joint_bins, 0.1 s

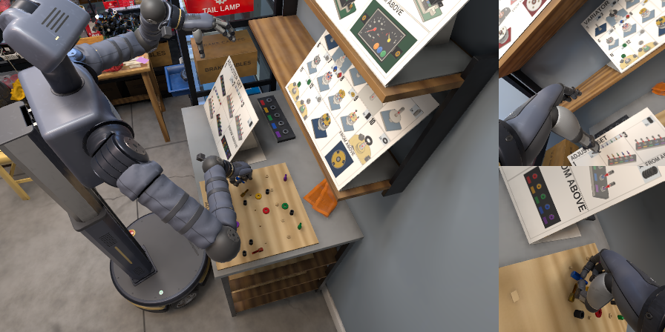R joints 32 53 -74 122 5 -71 60, 424 -209 55, 6 -23 -97, 97 23 1, 0, tips 17 37 106, 19 54 108, 7 44 65, -10 43 58, -22 41 52. L joints 73 25 -41 125 42 -100 47, 510 45 491, 38 -15 -91, -85 34 -41, 96, tips 15 12 123, 21 -106 124, 4 -106 125, -13 -107 122, -28 -104 102. Torso joints 789. Base. Camera 74 -769 1082, 33 48 -81, 82 -57 -1

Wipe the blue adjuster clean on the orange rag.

124 124 124 129 120 127 128 0 128 128 128 128 128 128 128 128 128 128 128 128 128 128 128 128 128 128 128 128 128 128 255 128 128 128 128 128 128 128 128 128 128 128 128 128 128 128 128 128 128 128
